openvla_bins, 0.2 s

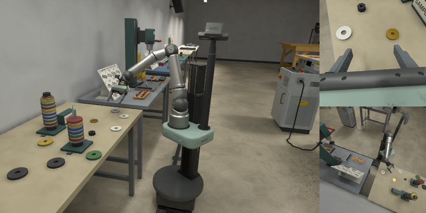R -315 -39 1520, -36 83 -43, -90 -18 41, 88. Base. Camera 601, 3 -94 -33

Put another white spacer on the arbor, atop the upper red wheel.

154 141 154 132 113 122 205 128 128 128
